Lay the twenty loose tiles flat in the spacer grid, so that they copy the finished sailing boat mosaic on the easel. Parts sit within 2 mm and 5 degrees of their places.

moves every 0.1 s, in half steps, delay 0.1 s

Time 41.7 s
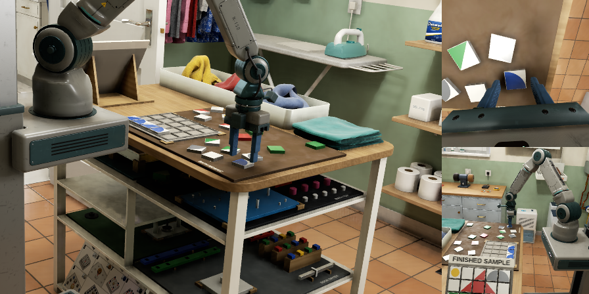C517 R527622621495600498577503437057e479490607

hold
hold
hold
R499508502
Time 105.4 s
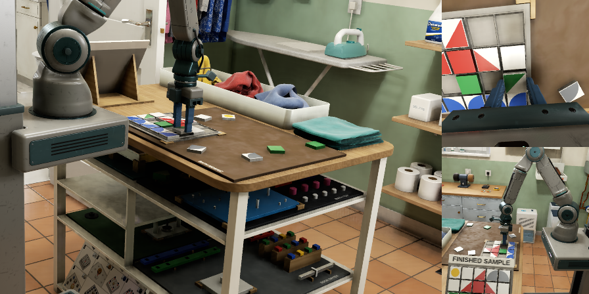C517 R484623674495600500568503427041e465482644

R500506500
hold
hold
hold
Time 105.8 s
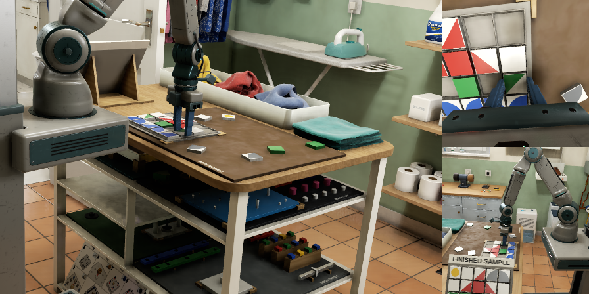C517 R484624674495600500568503426041e465483645

R500502500500500500516
hold
hold
hold
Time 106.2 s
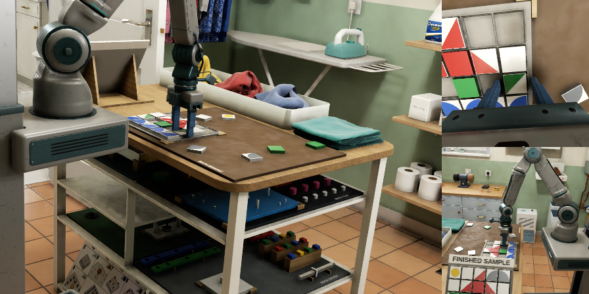C517 R484624674495600500568503426057e465483645

R502492501
R502480504
R509466518500506500500
R519456539500516500500
R534454564499522502500e494498501
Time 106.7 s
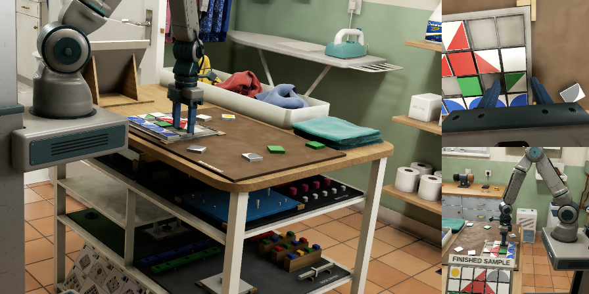C517 R485619676495600500566503425057e463480643

R544460581499526502500e506508516
R550472590500528500500e515520532
R550482594500530500500e516528544
R550490597500530500500e520536549
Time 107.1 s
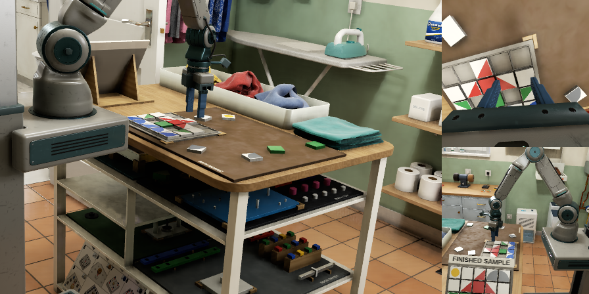C517 R494612693495600500551503414057e465484649

R552494595500528500500e522542553
R553500596501528498500e522548556
R553508596501528498500e523556559
R552514595501530498500e523564562
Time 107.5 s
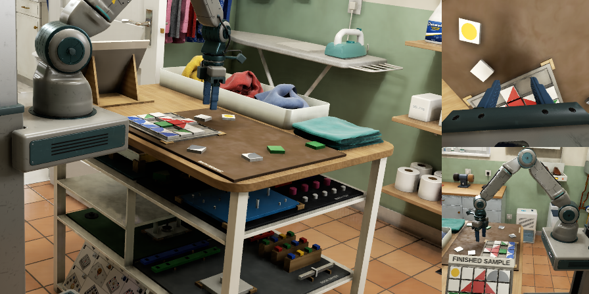C517 R505611713495600501532503405057e469494660

R551520592500530500500
R548528586501526498500
R544540578501522498500
R531544557501516498500
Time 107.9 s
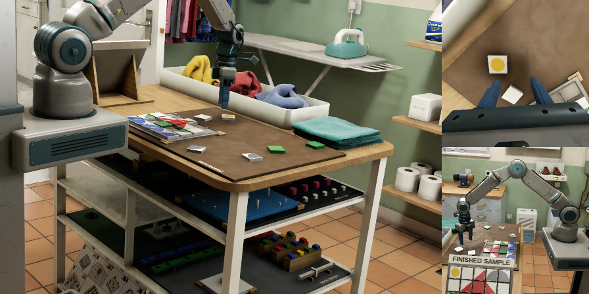C517 R515616731495600502513503401057e474509673

R516540533
R507526512501502498500
hold
hold
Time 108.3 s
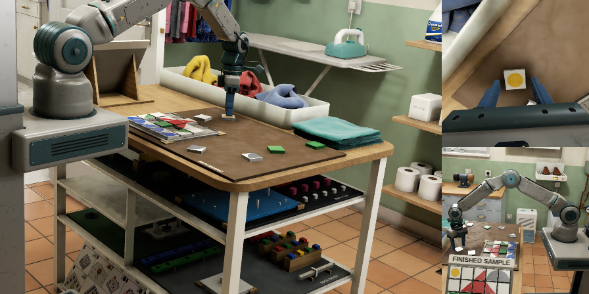C517 R518622737495600502507503400057e475516677

hold
hold
hold
R500506500
R500514500
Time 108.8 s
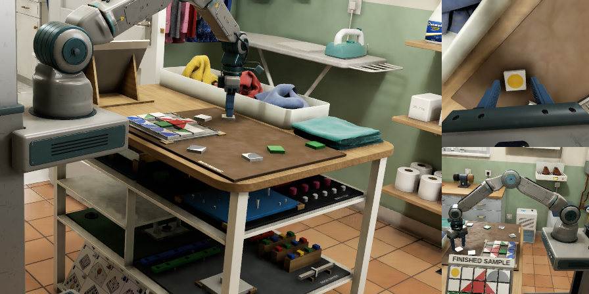C517 R518623737496600503507503400057e475516677

R500516500
R500510500
R500504500502500501500
hold
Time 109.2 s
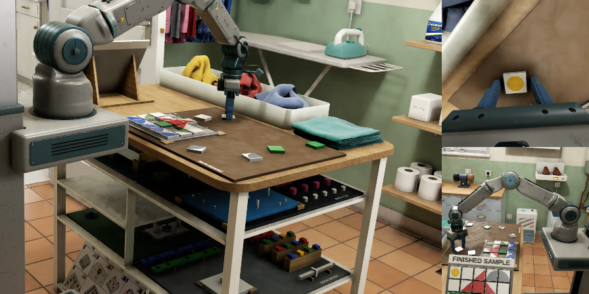C517 R518625737496600502507503400057e476517677

hold
hold
R500498500500500500480
hold
hold
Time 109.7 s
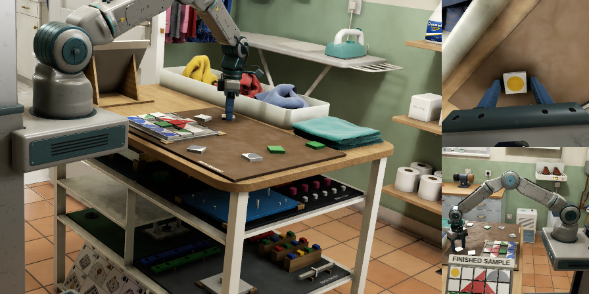C517 R518625737495600503507503400042e476517677

R500500500
R500498500
R498488499498500499495
R491476499498496499500
R468460493500484500500
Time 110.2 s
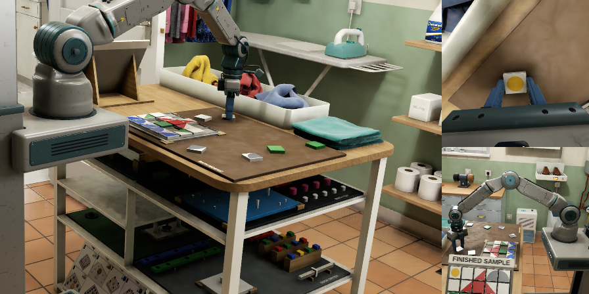C517 R518624737496600503507503400041e475516677

R445452485500474500500
R425452478500466500500
R408464476499462502500
R399478475499460502500
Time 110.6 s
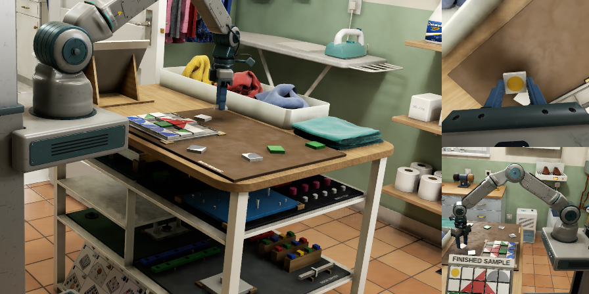C517 R506615734496600502526503404041e468502672

R396486476499458502500e465446476
R394496474500460500500e467456480
R399506475500460500500
R406520475499462502500
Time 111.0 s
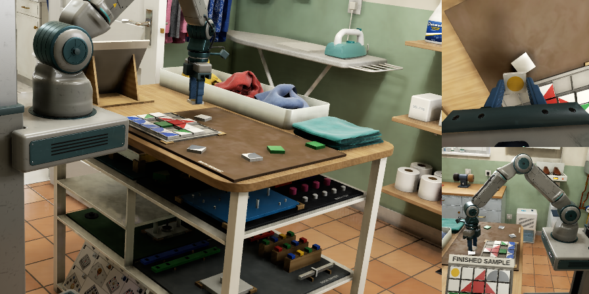C517 R488613730495600501549503413041e463494669

R420528480499468502500
R448534487499480502500
R476530493
R493518496
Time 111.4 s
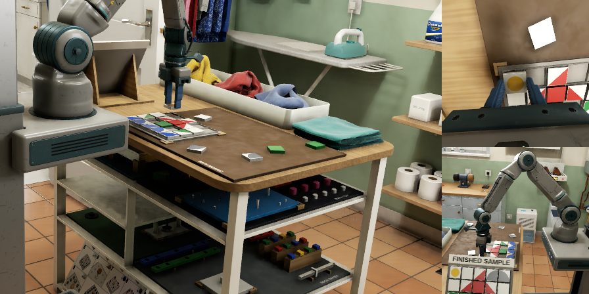C517 R471619725495600499568503427041e459492670

hold
hold
hold
hold
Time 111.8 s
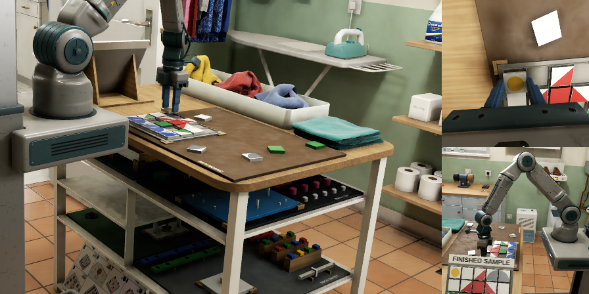C517 R471620725494600499568503427041e459492670

R500500500
R500506500
R500516500501500498500
R500520500
R498518499
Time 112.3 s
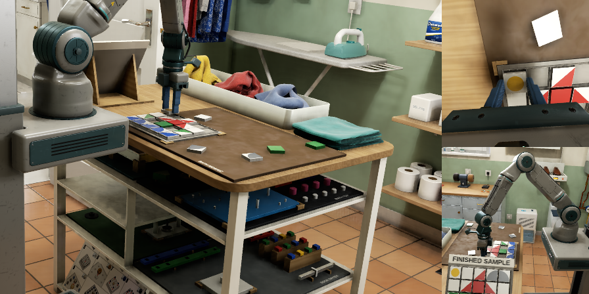C517 R471622725495600499568503426041e459493671

R500510500
R500504500
hold
hold
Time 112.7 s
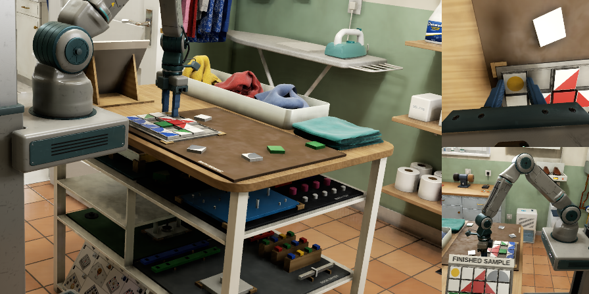C517 R471624725495600499568503426041e459494672

R500502500500500500516
hold
hold
hold
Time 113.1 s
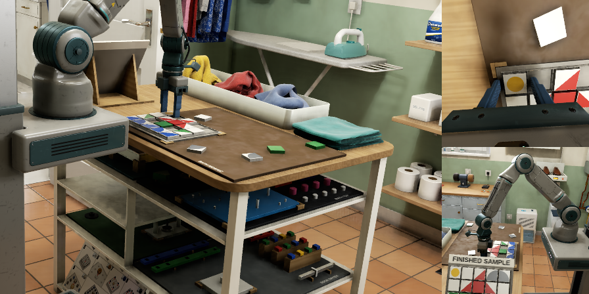C517 R471624725495600499568503426057e459494672

R501494498
R502482494
R506468477500508500500
R514456451500518500500
R523456426500528500500
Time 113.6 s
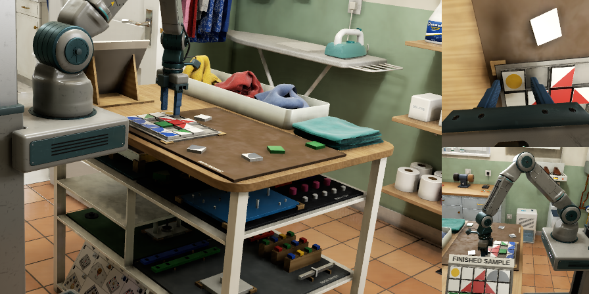C517 R472620722495600500565503424057e458490667

R527462410500534500500
R531474400499538502500
R533482397499538502500
R534488395500538500500
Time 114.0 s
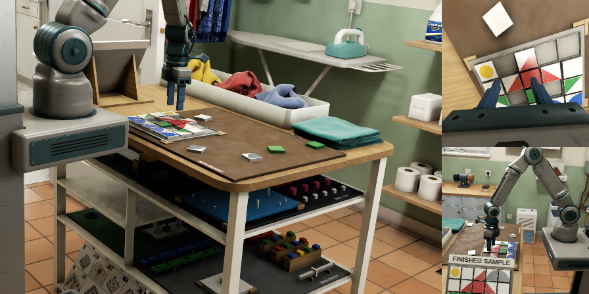C517 R476613706495600501548503412057e456483658

R534490395498538499500
R533494394498538499500e503478446
R534498395500538500500e507484447
R533504394500538500500
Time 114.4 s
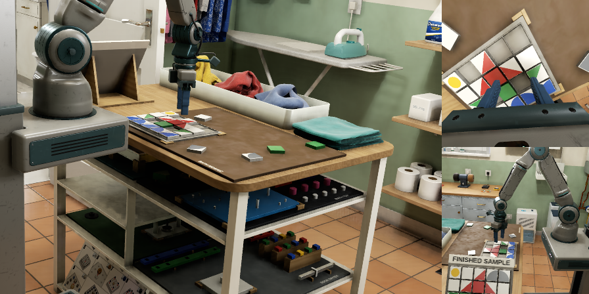C517 R483611685496600502523503403057e455477646

R532508396500536500500
R532512396499536502500
R534518395499538502500
R532528403500536500500
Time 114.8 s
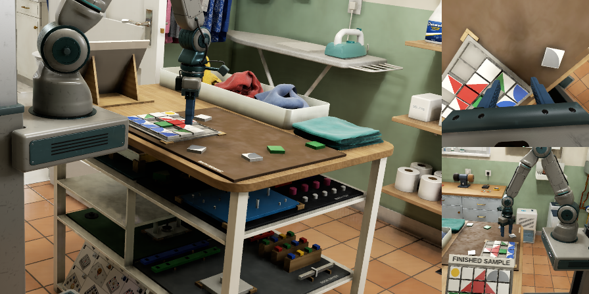C517 R491613661496600504493503400057e458476635

R527536414498530499500
R520538434498520499500
R511534462
R504524483
